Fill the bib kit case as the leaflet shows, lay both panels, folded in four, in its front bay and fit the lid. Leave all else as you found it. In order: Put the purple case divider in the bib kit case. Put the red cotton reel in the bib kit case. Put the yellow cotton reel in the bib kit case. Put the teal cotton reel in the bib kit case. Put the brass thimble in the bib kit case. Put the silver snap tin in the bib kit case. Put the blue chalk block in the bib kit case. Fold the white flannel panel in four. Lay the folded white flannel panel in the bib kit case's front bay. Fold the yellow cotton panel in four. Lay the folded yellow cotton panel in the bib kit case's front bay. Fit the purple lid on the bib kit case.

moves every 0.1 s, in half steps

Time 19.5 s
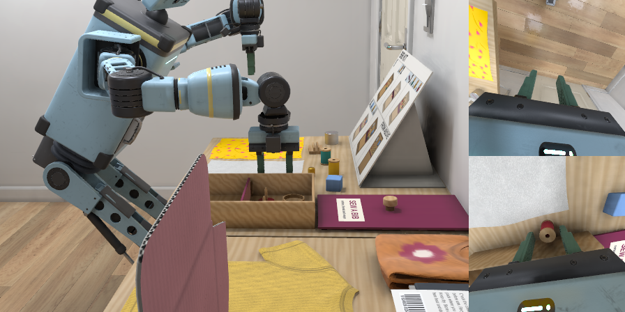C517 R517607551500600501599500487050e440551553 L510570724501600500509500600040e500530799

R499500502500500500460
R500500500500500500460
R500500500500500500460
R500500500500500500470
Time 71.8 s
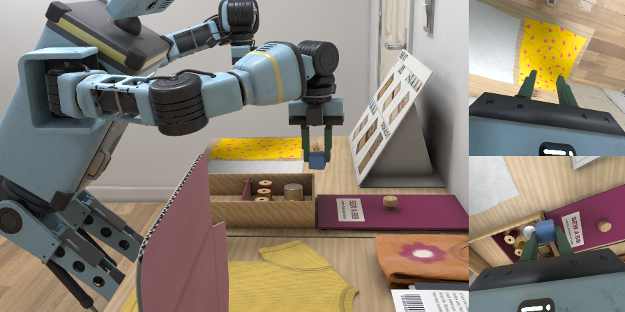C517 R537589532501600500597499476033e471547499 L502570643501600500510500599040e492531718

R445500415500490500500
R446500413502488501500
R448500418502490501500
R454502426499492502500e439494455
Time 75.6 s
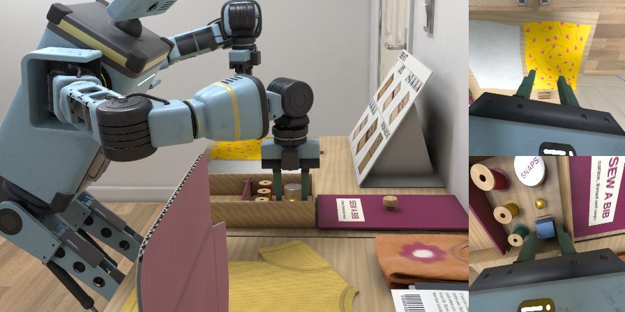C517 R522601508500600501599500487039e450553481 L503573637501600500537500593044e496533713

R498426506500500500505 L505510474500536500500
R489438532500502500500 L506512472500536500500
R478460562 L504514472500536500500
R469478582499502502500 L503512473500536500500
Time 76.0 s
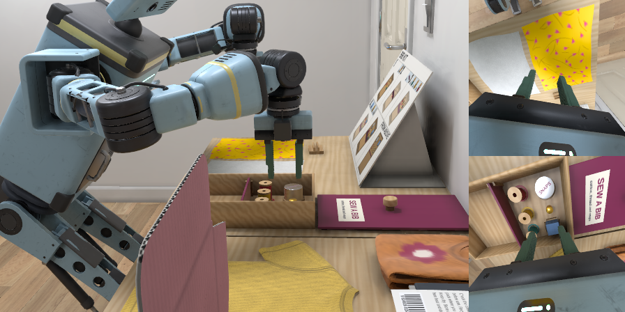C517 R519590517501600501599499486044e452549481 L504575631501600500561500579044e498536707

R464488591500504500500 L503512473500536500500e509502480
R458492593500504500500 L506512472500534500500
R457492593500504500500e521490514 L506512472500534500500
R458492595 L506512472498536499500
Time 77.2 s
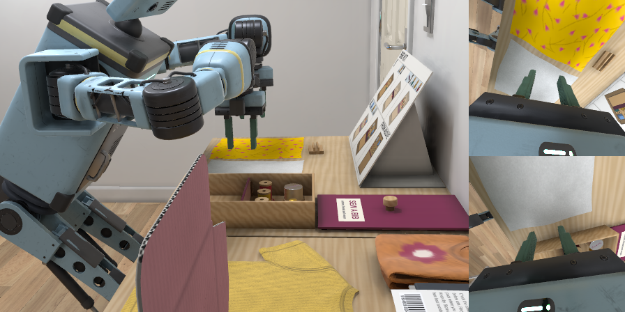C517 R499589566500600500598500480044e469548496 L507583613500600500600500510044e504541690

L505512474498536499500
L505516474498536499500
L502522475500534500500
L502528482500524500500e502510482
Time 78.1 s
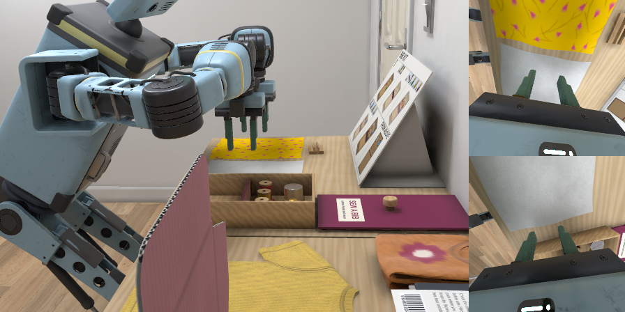C517 R499589566501600501598500480044e469548496 L508590607500600499598500481044e504545684

R498516499500502500500 L500516500500502500500
R495534496 L500534500
R494550494500502500500 L500548500500502500500
R495558496502502501500 L500556500
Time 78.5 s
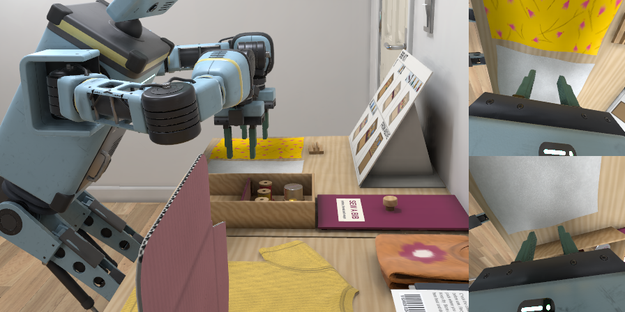C517 R498596565501600500598500478044e468551495 L508597607500600499598500479044e504549684

R496562499 L500560500
R498560499 L500560500
R502548501 L500546500
R502536501 L500532500
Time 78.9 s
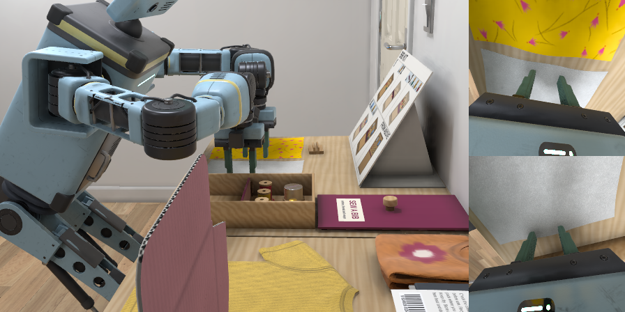C517 R498608565500600501598500478044e467558494 L508609607500600499598500479044e504556684

R501526503 L500524500e499506504
R499520502 L498520499
R499512502 L498512499
hold
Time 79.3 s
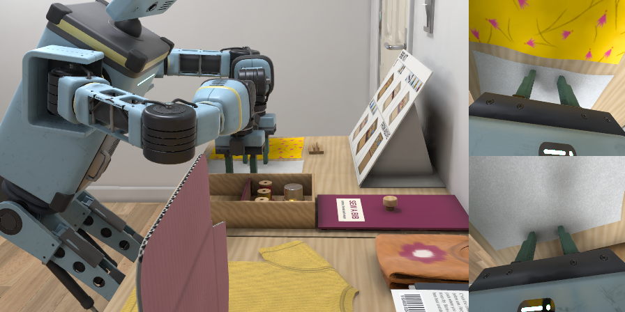C517 R498612565501600501597500478044e466559494 L508612607500600499598500479044e504557684

R497508501500500500490 L500504500500502500490
R497508501500500500490 L500504500500502500490
R498508499500500500490 L500504500500500500490
R500508500500500500490 L502506501500500500490
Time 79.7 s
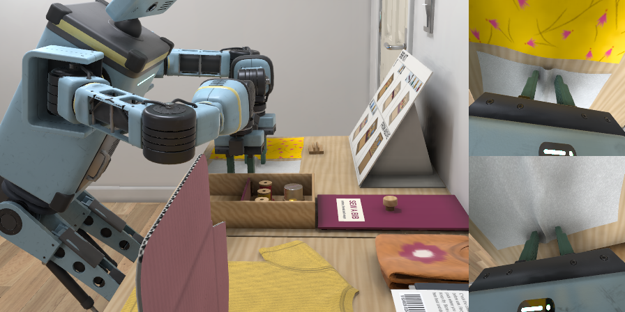C517 R498612565501600501598499478034e466559494 L507612607500600499598500479029e504557684

R500508500499500502490 L502506501500500500490
R501508498499500502490 L502504501500500500490
R501508498500500500490 L500504500500500500491
R500508500500500500493 L500506500500500500493
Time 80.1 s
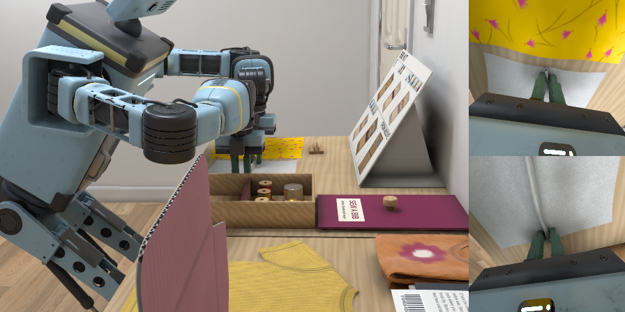C517 R498612565501600501598500478014e467559494 L508612607500600499598500479010e504557684

R498508499500500500493 L500506500500500500495
hold
hold
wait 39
R496500501 L497494501
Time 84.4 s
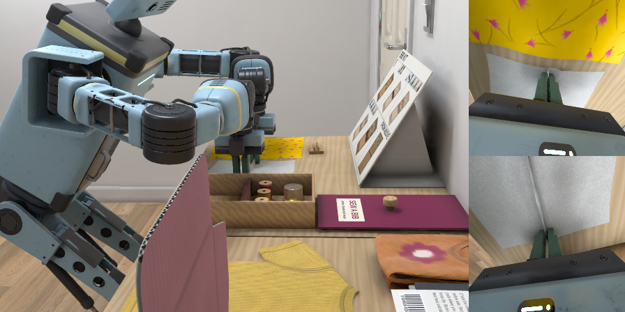C517 R498612565501600501598499478007e466559494 L507612607500600499598499479002e504557684

R491482501 L490476503
R486460504e503472499 L483456505
R480444503 L476442507
R475436504 L476438507
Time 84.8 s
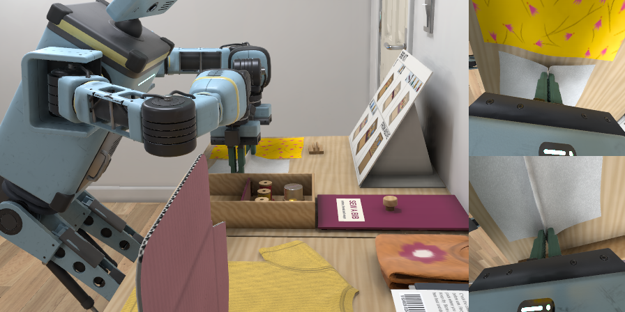C517 R495604566501600501598499478006e467555494 L504604608500600499598499479002e504553685

R475434504 L477434505
R475434506 L475434504
R475434506 L475434506e499458497
R479442505 L479444505
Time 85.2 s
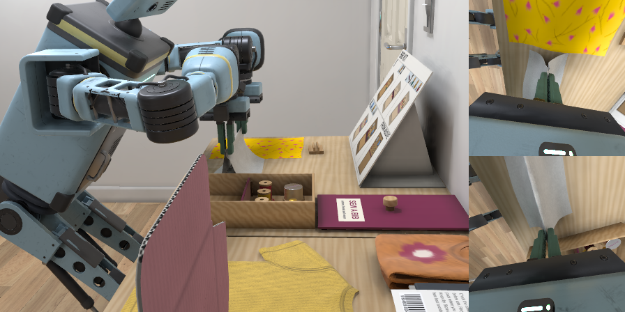C517 R490590567501600501598499478006e467548494 L499590609501600499598499479002e504545686

R484456503 L484458503
R490474503 L490476503
hold
R500498500
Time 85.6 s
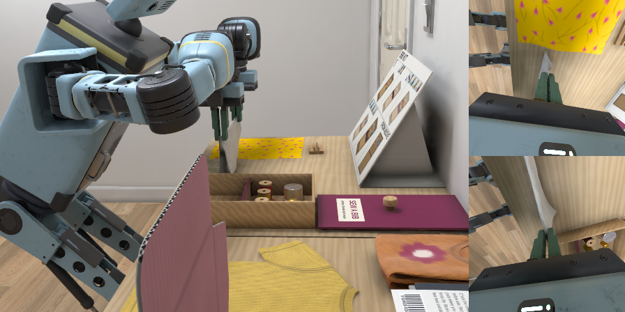C517 R487583567501600501598499478006e467545494 L497583610500600499598499479002e504542686

hold
hold
hold
hold
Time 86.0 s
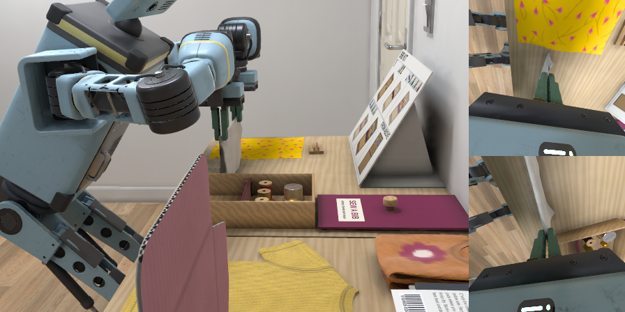C517 R487583567501600501598500478006e467544494 L497584610500600499598500479002e504542686

hold
R516510497 L518510496
R532520492 L537520492
R550534490 L553536489
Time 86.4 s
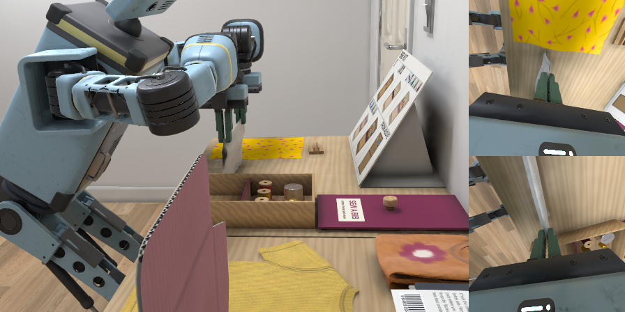C517 R491585567501600501598500478006e467546494 L501586609500600499598500479002e504543685

R561546490 L558548487
R563556489 L560554487
R564558487e506522506 L560554487
R561556483 L558554487e501520485
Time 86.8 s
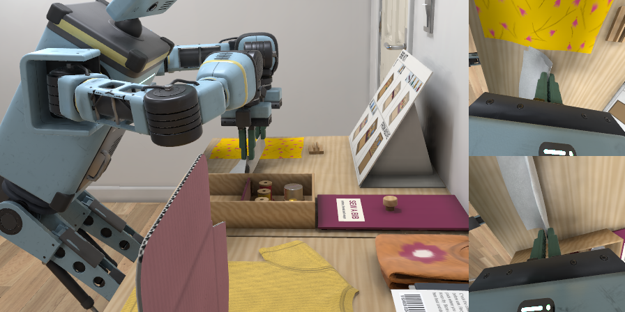C517 R504597564500600501598500478006e469552496 L513597606500600499598500479002e505549682

R558552485 L558554485
R558550487 L560550485
R556548486 L555546488
R544536488 L544534490
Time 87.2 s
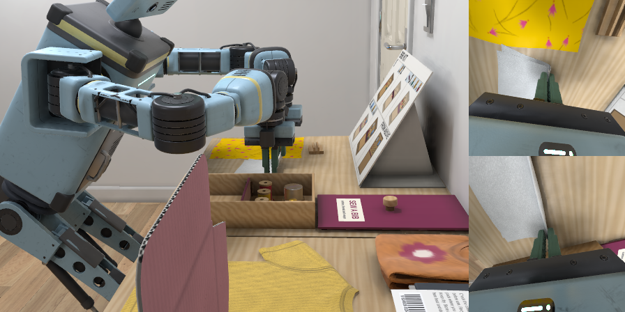C517 R517608561500600501598500478006e471556499 L526608603500600499598500479002e505554677

R531522492500500500516 L529520491500500500520
R517508495 L514510496
hold
L500500500
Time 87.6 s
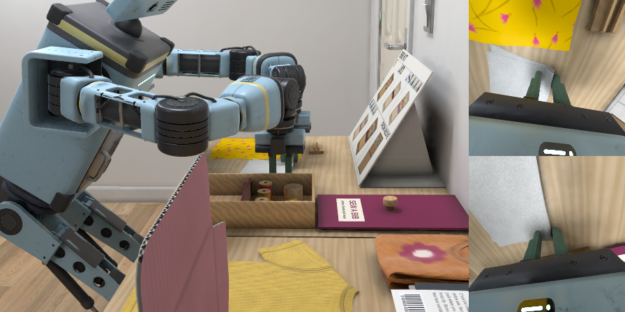C517 R521611560500600501598500478022e472558500 L530611602499600499598500479022e504555675

R499496502 L500496500
R500478500 L500482500
R498456499 L501464498
R496430501 L501440498
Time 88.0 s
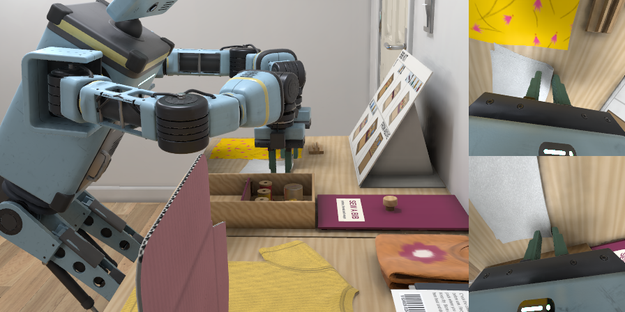C517 R521604560500600501598500478022e472554500 L530605602500600499598500479022e505552675

R495416502500498500534 L502422501500500500518e501454498
R496424505500490500500 L494416511e500450513
R496446511500480500500 L486422523
R496468518500470500500 L471440547500500500500
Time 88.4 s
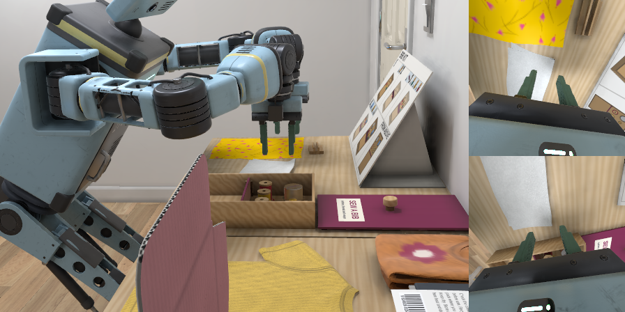C517 R520590561500600501599500485056e473549501 L529590604500600499598500479040e505544677

R495482520500464500500 L461456569
R495494521500462500500 L452468581
R496498522500462500500 L452468581
R496500522500462500500e510492514 L451470578e482484581
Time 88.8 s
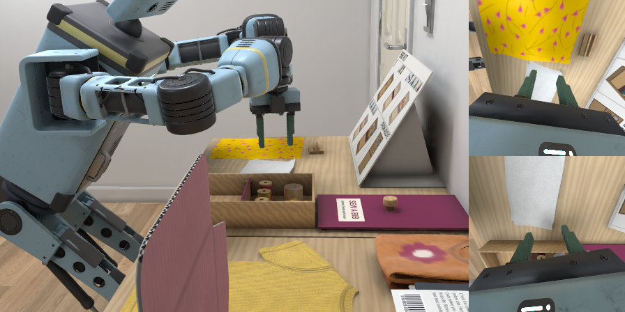C517 R519588565500600501599500513056e475548503 L519581620501600499598499479040e503542694

R495500521500462500500 L452470576e475470582
R493498521500464500500 L451468578e469462580
R493498519500464500500e504498506 L451468578e466472579
R495498520500462500500e509502512 L452472574e466484573
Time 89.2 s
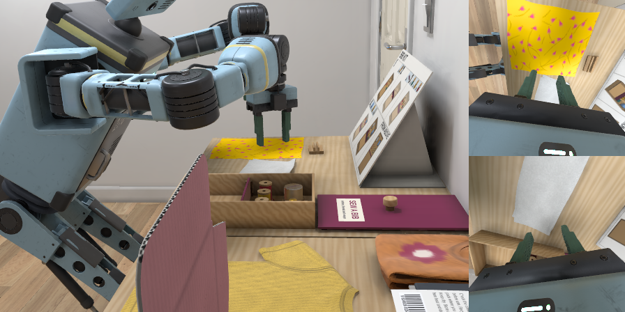C517 R517588570500600501590500544056e477547506 L507574639501600499598499479040e494535715

R495498520500462500500 L460478566
R495494520500464500500 L472482549
R493496519500464500500 L482488532
R493496519500462500500 L490494516
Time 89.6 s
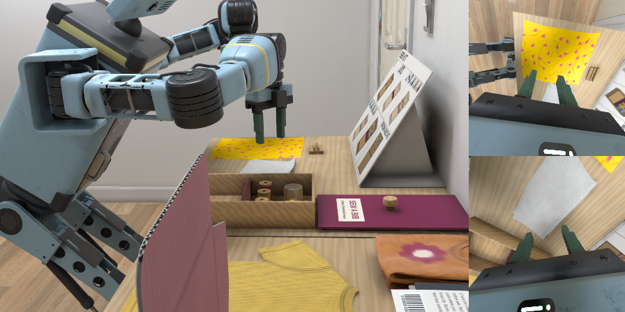C517 R516587574500600501576499565056e478547508 L502570648500600499598499479040e490534722

R493498521498462499500
R493500521498462499500
R493500521500464500500
R493500521500464500500
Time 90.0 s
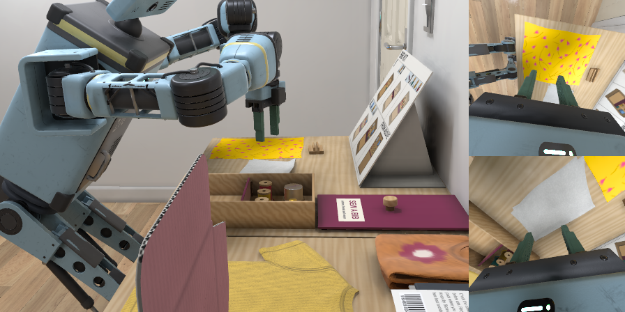C517 R515587579500600500555500584056e480547511 L501570649500600499598500479040e490534723

R493500521500462500500
R493502521500462500500
R493508519499464502500
R495520515500474500500
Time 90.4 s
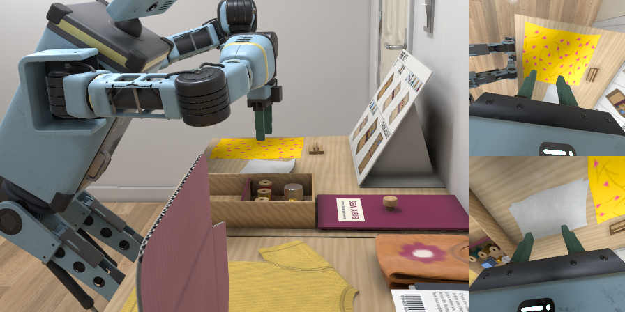C517 R513587583499600500529500596056e482547514 L501570649500600499598500479040e490534723

R497526509500486500500
R499518504500494500500
hold
hold
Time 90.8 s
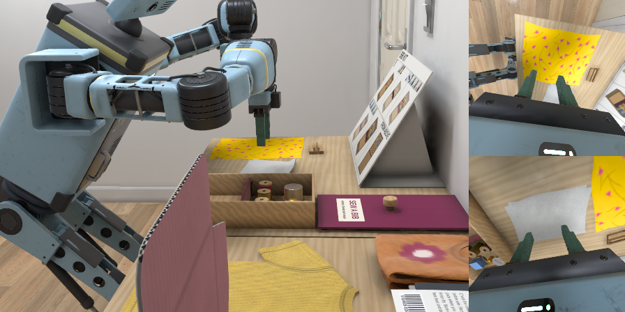C517 R513591584499600500522500597056e482549515 L501570649500600499598500479040e490534723

hold
R504516501
R509532505
R509548505502502501500
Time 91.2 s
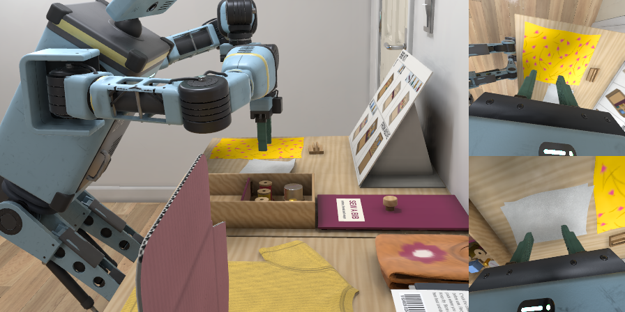C517 R514595585499600500523500597056e482551515 L501570649500600499598500479040e490534723

R505556504
R504560501
R504554501
R502542501
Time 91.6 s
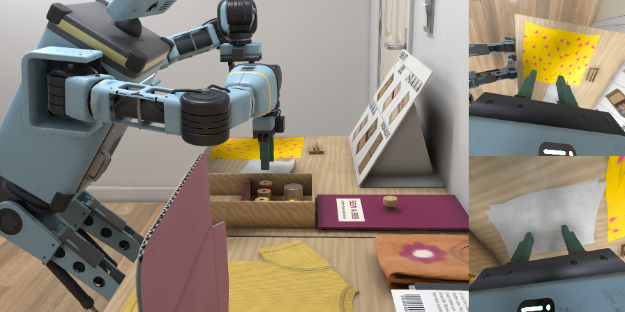C517 R515609585499600501523500597056e482559516 L501570649500600499598500479040e490534723

R500532500
R500524500
R500520500
R500512500
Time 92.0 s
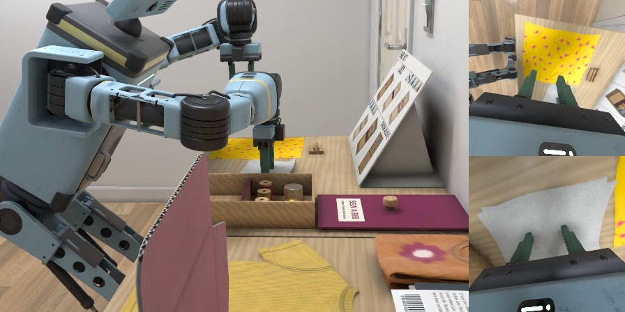C517 R515612585499600501524499597056e482560516 L501570649500600499598500479040e490534723

R501510498500500500490
R501510498499500502490
R500510500499500502490e502494501
R500510500500500500490e501494498
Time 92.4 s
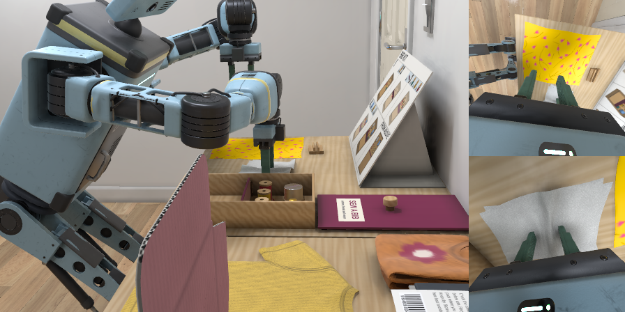C517 R515612585499600500523500597039e482559516 L501570649500600499598500479040e490534723

R498510499500500500490e499502497
R499510497500500500490e498506499
R498510499499500502490
R498510499499500502490
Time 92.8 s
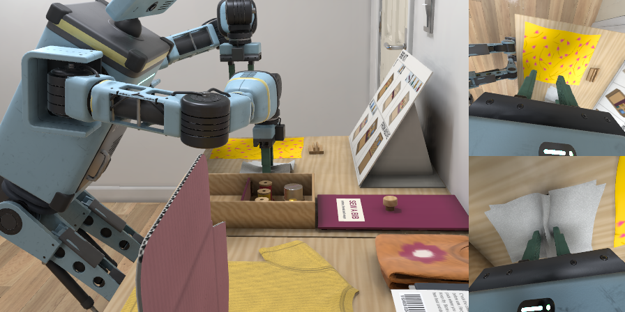C517 R515612585499600500523500597019e482559516 L501570649500600499598500479040e490534723

R500510500500500500490
R499510497500500500491
R499510497499500502492
hold
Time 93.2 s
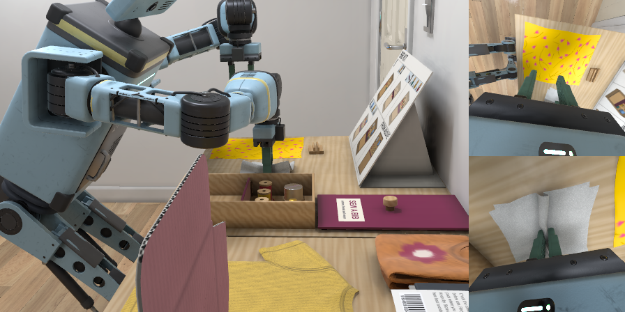C517 R515612585499600501523500597008e482559516 L501570649500600499598500479040e490534723

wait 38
R498508499
R498494499
R498476499500500500495
R500450500
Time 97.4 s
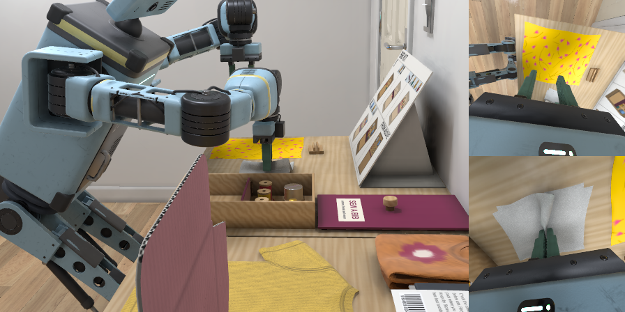C517 R514608585499600501523500597003e482558516 L502570649500600499598500479040e490534723

R500432500
R497426501
R497424501 L500500500
R499426502
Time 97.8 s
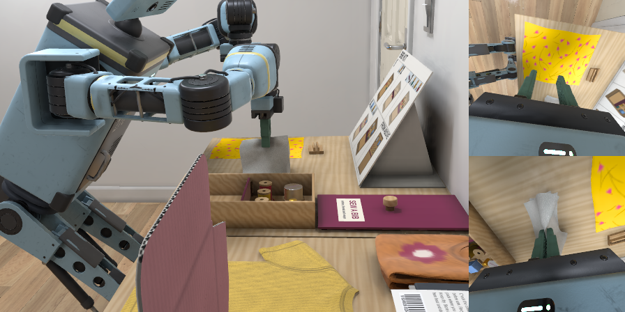C517 R514592586500600501523500597003e483550516 L501570649500600499598500479040e490534723

R501428503
R501430503e500440506
R503434499e497438503
R503448497e497456503
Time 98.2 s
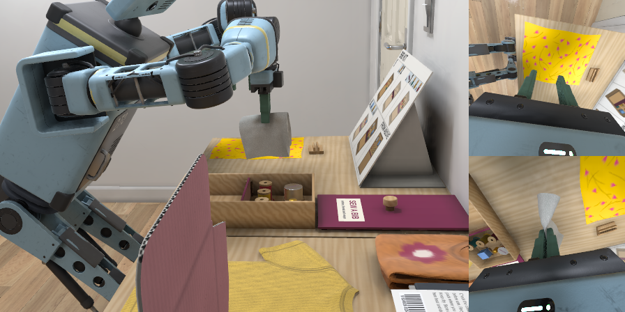C517 R515577586499600500523500597003e483539517 L501570649500600499598500479040e490534723

R501466498e497470501
R500484500e496476501
R500494500e498490499
hold
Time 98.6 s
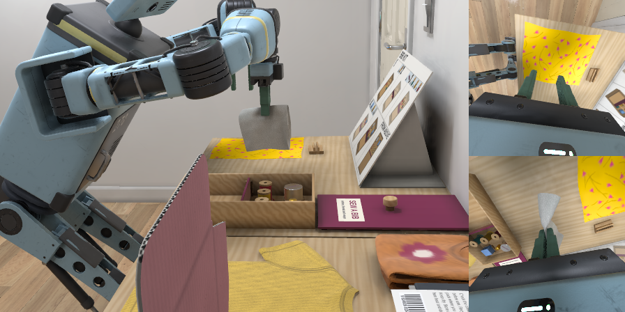C517 R515574586499600500523500597003e482534517 L501570649500600499598500479040e490534723

hold
hold
hold
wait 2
B500501500
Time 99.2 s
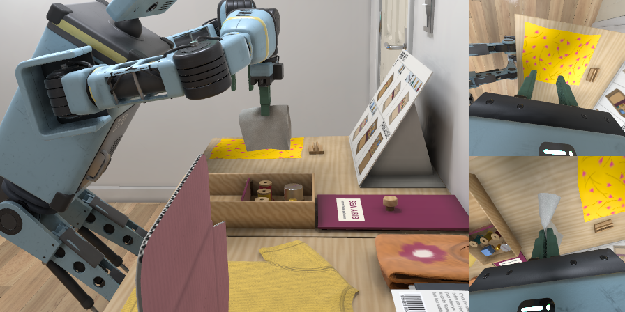C517 R515574586499600500523500597003e482535517 L501570649500600499598500479040e490534723

B501504500
B501508500
B502512500
B503517499
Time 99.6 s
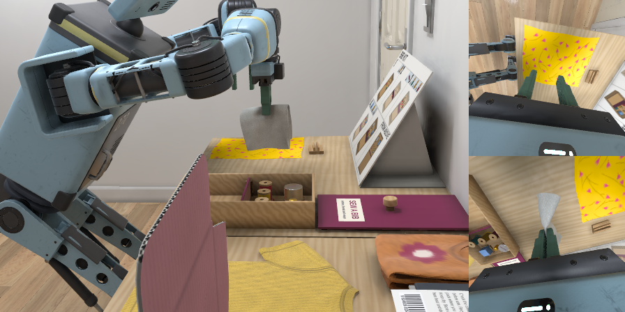C517 R515574588499600501523500597003e483535520 L502570652500600499598500479040e491534726

B503521499
B504525500
B504528500
B505530499
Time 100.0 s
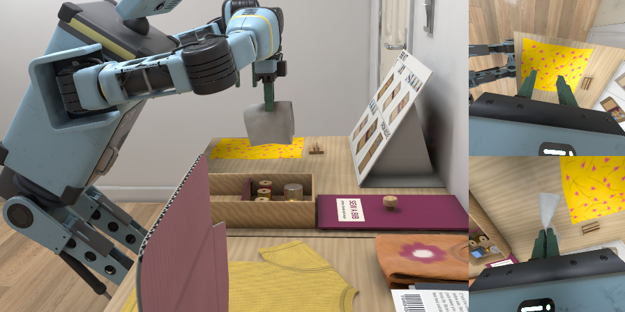C517 R518574598499600501524500597003e485535530 L505570662500600499598500479040e494534736

B505533499
B506535499
B506536499
B506537500
